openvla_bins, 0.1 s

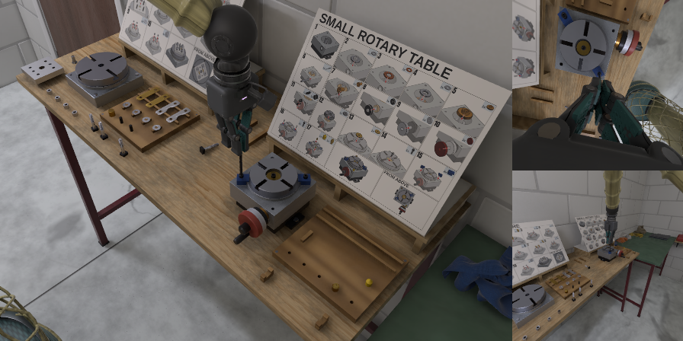R -41 -58 910, 0 70 71, -74 48 -47, 4. Base. Camera 1650, 0 -70 -71

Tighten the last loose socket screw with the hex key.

128 127 129 127 139 139 0 128 128 128
